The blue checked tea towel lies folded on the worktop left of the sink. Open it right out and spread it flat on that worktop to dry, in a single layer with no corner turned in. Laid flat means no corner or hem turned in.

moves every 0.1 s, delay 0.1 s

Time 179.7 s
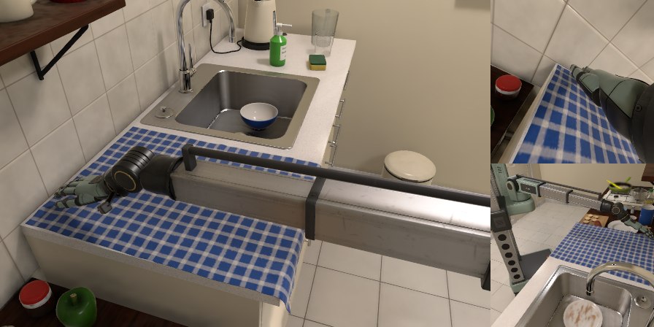C537 R413659413483598508412481544030t556604574i527643596m505653602r482645597e470612391

R533482483498500496500
R544476478497499494500
R552471473497499493500
R557469471497499493500
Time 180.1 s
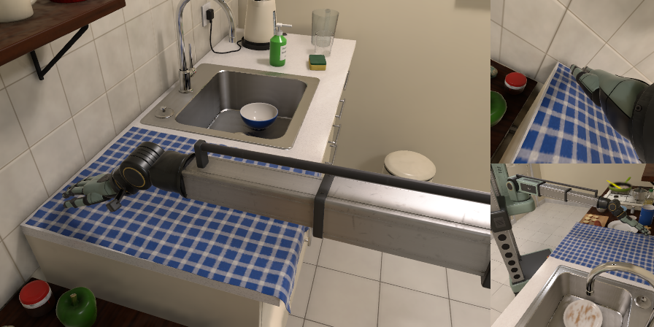C537 R421655409487599507412485544030t556604574i527643596m505653602r482645597e477607387

R559469470496499492500
R560469470496500492500
R560469469496500492500
R560468469496500492500
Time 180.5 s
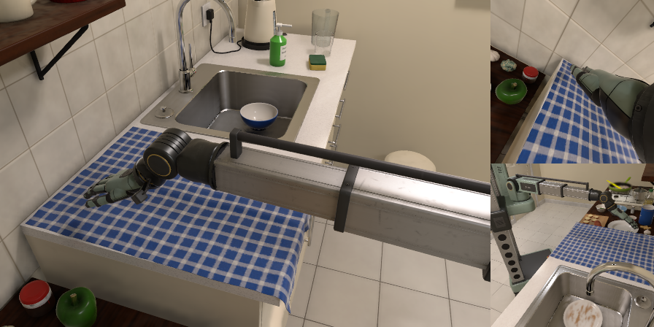C537 R439646401494600503410493544030t556604574i527643596m505653602r482645597e491597381

R560469469496499492500
R560468470496499492500
R560469470496499492500
R560469470496499492500
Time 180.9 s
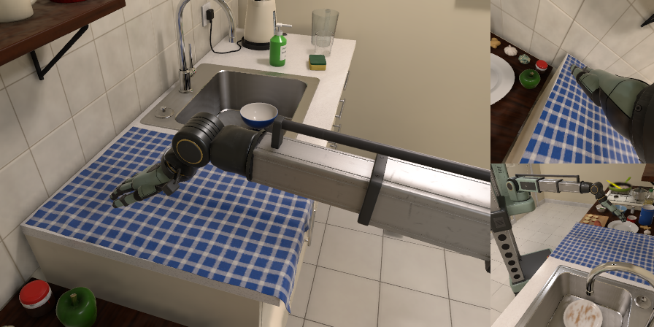C537 R458636391502600499410502543030t556604574i527643596m505653602r482645597e506586374

R559469470496499492500
R559469469496499491500
R559469469496500491500
R559469469496500492500
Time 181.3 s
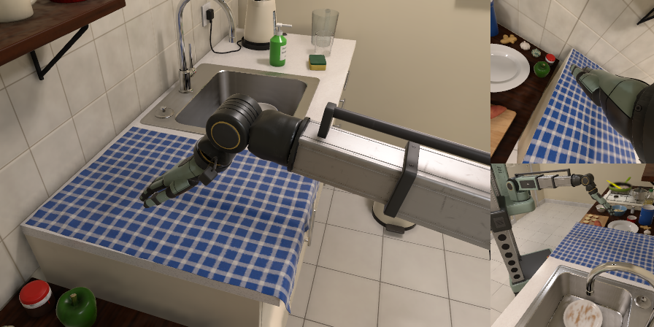C537 R477627382510599495410511542030t556604574i527643596m505653602r482645597e521577367

R559470470496500492500
R555471472496499493500
R549475475497499493500
R538480480498499494500
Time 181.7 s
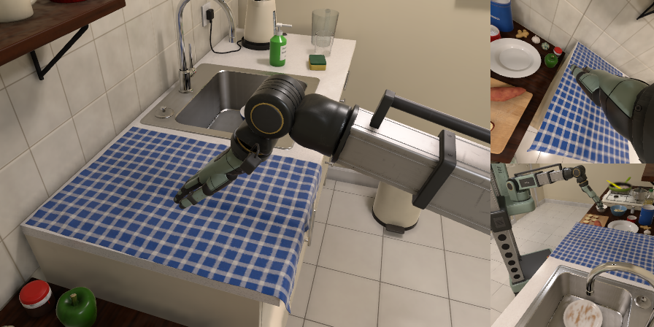C537 R495618373518598491411520542030t556604574i527643596m505653602r482645597e535568360

R526486485498500495500
R515491491
hold
hold
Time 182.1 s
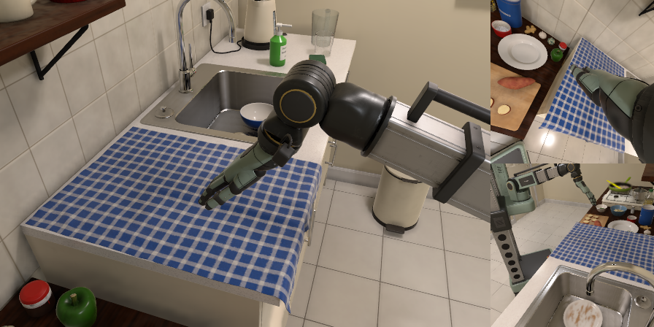C537 R506612368523597489412525541030t556604574i527643596m505653602r482645597e542563357

hold
hold
hold
hold
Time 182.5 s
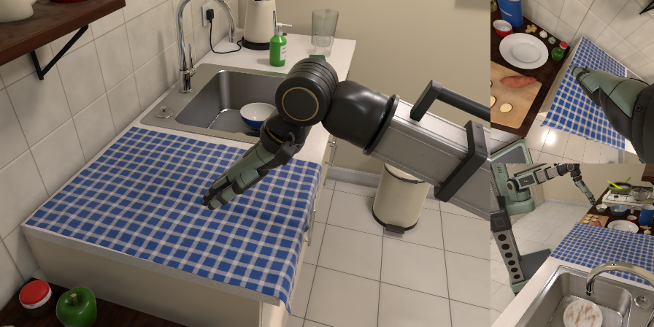C537 R507612368524596489413526541030t556604574i527643596m505653602r482645597e542563356

hold
hold
hold
hold
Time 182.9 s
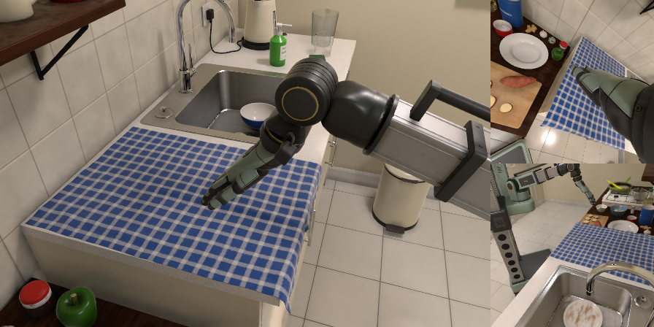C537 R507612368524596489413526541030t556604574i527643596m505653602r482645597e542563356

done
